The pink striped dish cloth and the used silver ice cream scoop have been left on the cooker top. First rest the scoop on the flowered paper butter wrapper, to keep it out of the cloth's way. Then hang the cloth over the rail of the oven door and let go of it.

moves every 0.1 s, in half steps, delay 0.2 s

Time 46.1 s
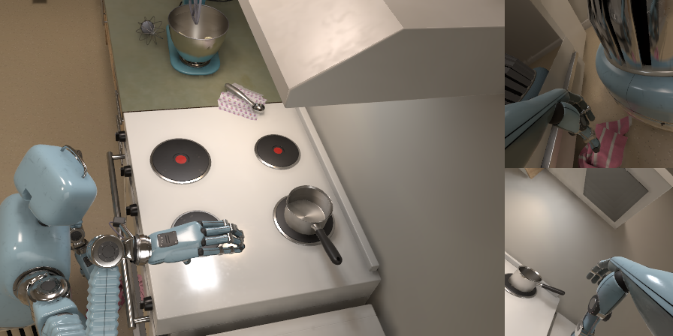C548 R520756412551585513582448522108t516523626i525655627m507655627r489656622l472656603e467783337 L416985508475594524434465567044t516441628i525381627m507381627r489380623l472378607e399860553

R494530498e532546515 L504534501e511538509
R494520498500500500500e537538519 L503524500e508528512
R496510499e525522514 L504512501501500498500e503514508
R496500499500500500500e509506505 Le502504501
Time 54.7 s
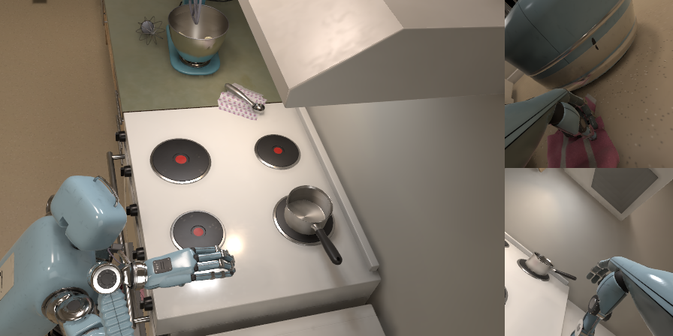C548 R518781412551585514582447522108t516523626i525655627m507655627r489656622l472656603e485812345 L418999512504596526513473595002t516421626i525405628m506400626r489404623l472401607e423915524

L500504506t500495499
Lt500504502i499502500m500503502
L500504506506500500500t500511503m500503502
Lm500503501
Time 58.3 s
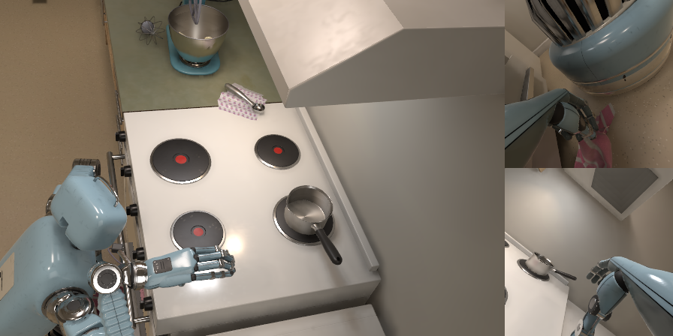C548 R518781412551585514582447522108t516523626i525655627m507655627r489656622l472656603e485812345 L415999519491593536479463590000t515419626i525409627m506408626r489410623l472407607e411880562

L493448515503478500500
L494462510503484500500
L496476507503490500500
L498488506501494498500
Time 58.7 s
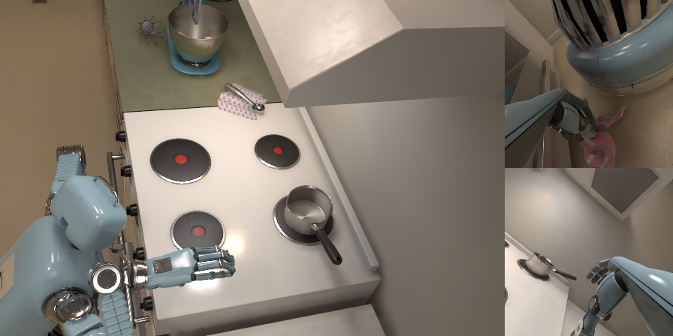C548 R518781412551585514582447522108t516523626i525655627m507655627r489656622l472656603e485812345 L414992523484592537464460584000t515419626i525409627m506408626r489410623l472407607e398868566

hold
hold
hold
hold
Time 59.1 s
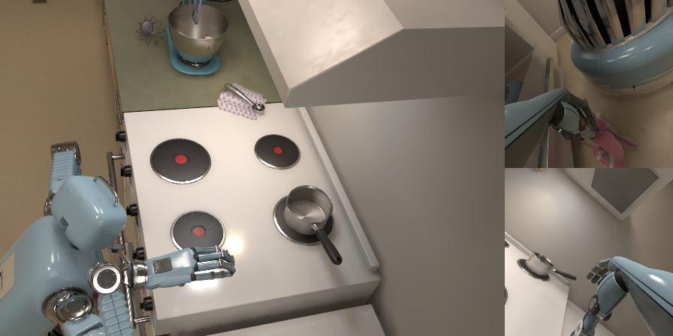C548 R518781412551585514582447522108t516523626i525655627m507655627r489656622l472656603e485812345 L413989523483591537461460583000t515419626i525409627m506408626r489410623l472407607e394865566

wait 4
R498494499e495496496 L501496498
R496484499e491486495 L503488500e500488500
R494472498501500498500e487476494 L502476501e498478499
R494466498e481468491 L502468501e498468499
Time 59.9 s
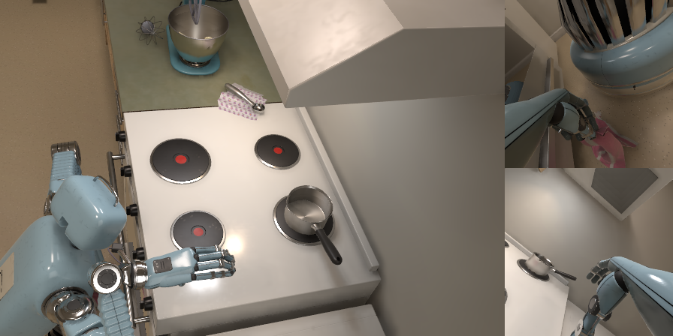C548 R518780412551585514582447523108t516523626i525655627m507655627r489656622l472656603e485812344 L414989523483592537461460583000t515419626i525409627m506408626r489410623l472407607e394865566

R494458498e478460492 L502460501501500498500e500460500
R496450499498500499500e489456501 L501452498e499452502
R497448500e490456502 L501448498e499450502
R499458502e485460495 L500458500e500458500
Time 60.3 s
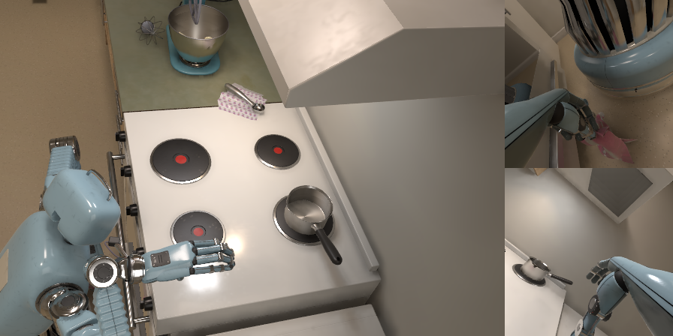C548 R517770411552585514582447523108t516523626i525655627m507655627r489656622l472656603e481802344 L414980523484591537461459583000t515419626i525409627m506408626r489410623l472407607e393855566

R497462500501500498500e481464491 L500462500e501462498
R498464499e479464490 L500464500e503464497
R498458499e482460493 L500458500e501458498
R500458500e481458494 L500458500e501458498
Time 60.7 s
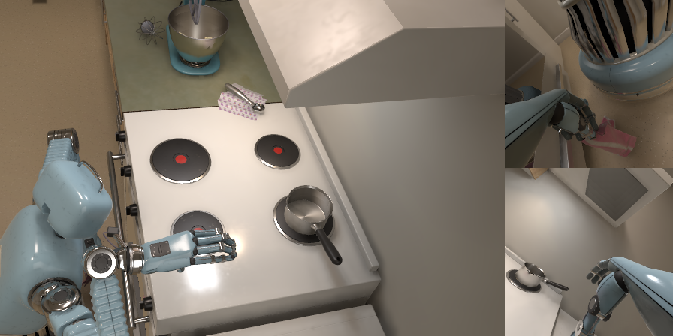C548 R516762412552584514581446523108t516523626i525655627m507655627r489656622l472656603e478796343 L414972524484591537461459583000t515419626i525409627m506408626r489410623l472407607e393848566

R500460500e484460494 L500462500e503460497
R498460499e482458493 L498460499e503458497
R497456500e480456493 L500456500e503454497
R500458500e481458494 L498458499e503456497
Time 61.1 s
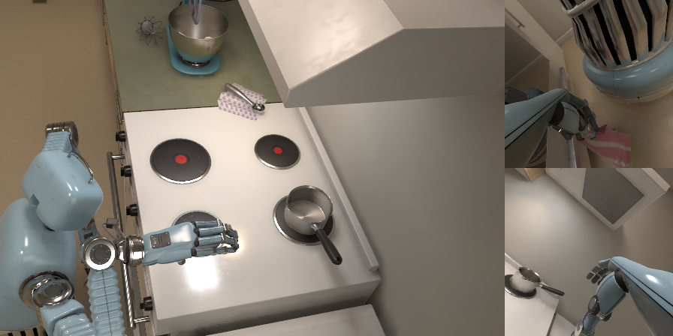C548 R516753411552584514581446523108t516523626i525655627m507655627r489656622l472656603e475787342 L414963524484591537461459583000t515419626i525409627m506408626r489410623l472407607e393839565

R500458500e485458495 L498458499e503458497
R500462500e484458494 L500460500e503458497
R500460500e484458494 L500460500e504458495
R500456500e486456498 L498456499e503454497
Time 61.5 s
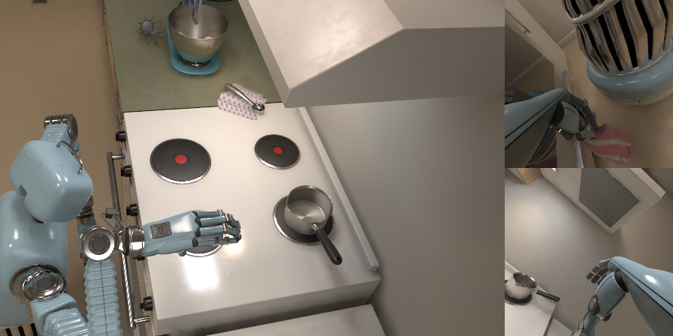C548 R516743411552584514581446522108t516523626i525655627m507655627r489656622l472656603e471777341 L414953524484591537461459583000t515419626i525409627m506408626r489410623l472407607e394830564

R500458500e486458498 L498456499e503456497
R500462500500500500500e489460498 L497460500e503458497
R503464500e487460497 L500462500e504460495
R500462500e487460497 L498462499e504460495
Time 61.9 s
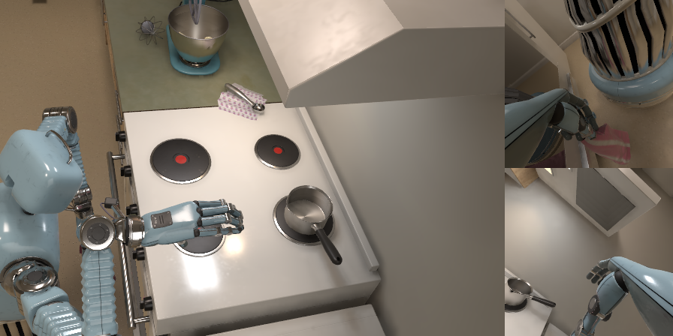C548 R517735412552584514581446522108t516523626i525655627m507655627r489656622l472656603e468768340 L414944523484591537461460583000t515419626i525409627m506408626r489410623l472407607e394820564

R500462500e489460498 L498462499e504460495
R503460500500500500500e490460499 L497460500499500502500e504458495
R503462500e490460499 L498460499e504458495
R503466500e487462497 L498464499e505462494
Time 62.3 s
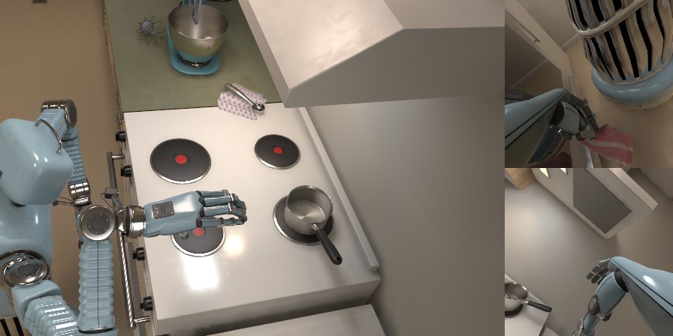C548 R517726412552584514581446523108t516523626i525655627m507655627r489656622l472656603e465760340 L414936523484591537461459583000t515419626i525409627m506408626r489410623l472407607e395811563

R502474501500500500500e485464493 L498472499e505468491
R502484501e490474494 L497482500e502478494
R503494500e494488498 L497492500
Re498500499
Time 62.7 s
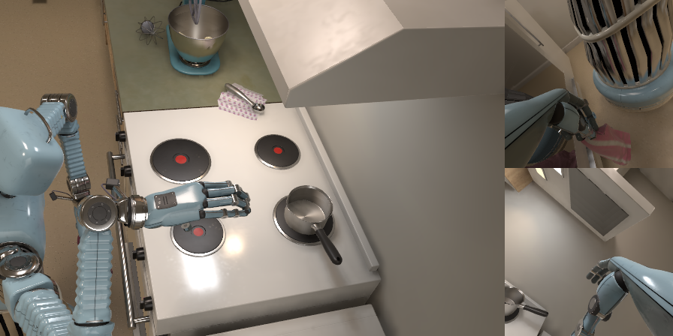C548 R518720412551585514582447523108t516523626i525655627m507655627r489656622l472656603e463751339 L413929523483592537461460583000t515419626i525409627m506408626r489410623l472407607e396803561

R500498500500500500500
hold
hold
hold
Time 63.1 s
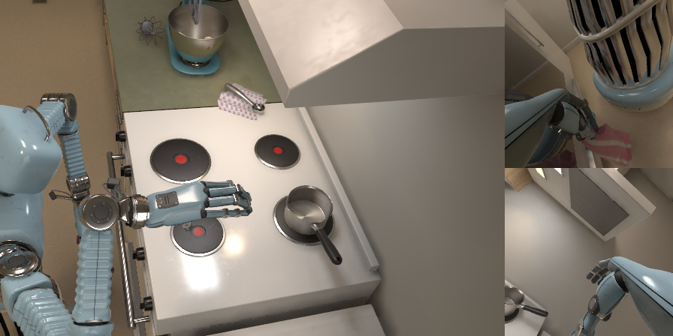C548 R518720412551585513582447523108t516523626i525655627m507655627r489656622l472656603e462750339 L413929523483592537461460583000t515419626i525409627m506408626r489410623l472407607e396802561

hold
hold
hold
hold
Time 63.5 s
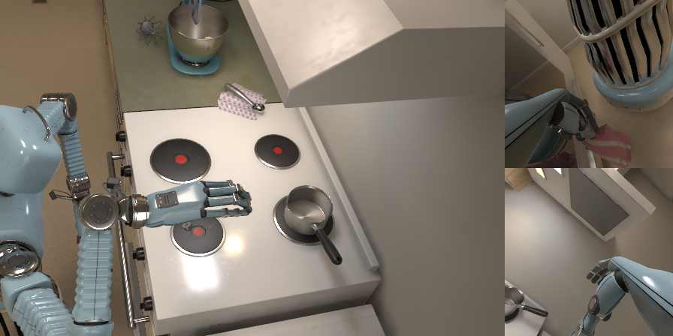C548 R518720412551585513582447523108t516523626i525655627m507655627r489656622l472656603e462750339 L413929523483592537461460583000t515419626i525409627m506408626r489410623l472407607e396802561

hold
hold
hold
hold
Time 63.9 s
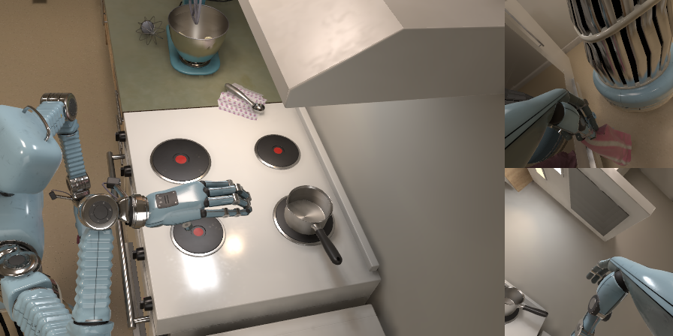C548 R518720412551585513582447523108t516523626i525655627m507655627r489656622l472656603e462750339 L413929523483592537461460583000t515419626i525409627m506408626r489410623l472407607e396802561

hold
hold
hold
hold
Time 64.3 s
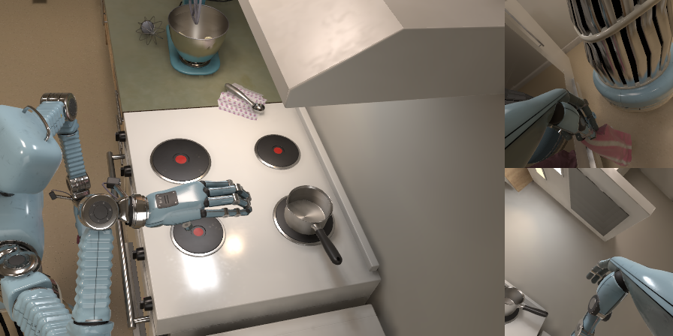C548 R518720412551585513582447523108t516523626i525655627m507655627r489656622l472656603e462750339 L413929523483592537461460583000t515419626i525409627m506408626r489410623l472407607e396802561

hold
hold
hold
hold
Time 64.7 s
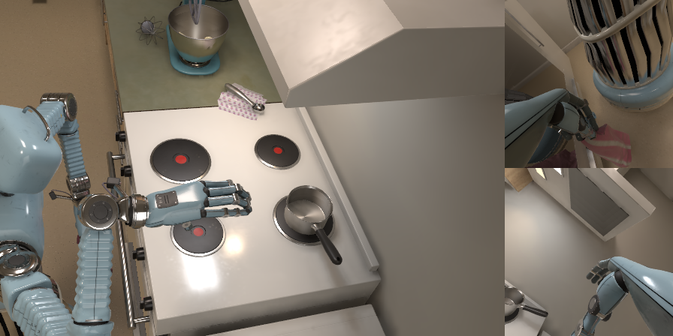C548 R518720412551585513582447523108t516523626i525655627m507655627r489656622l472656603e462750339 L413929523483592537461460583000t515419626i525409627m506408626r489410623l472407607e396802561

hold
hold
hold
hold
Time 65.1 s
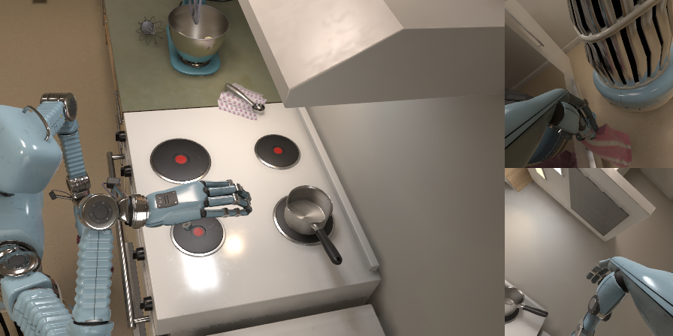C548 R518720412551585513582447523108t516523626i525655627m507655627r489656622l472656603e462750339 L413929523483592537461460583000t515419626i525409627m506408626r489410623l472407607e396802561

hold
hold
hold
hold
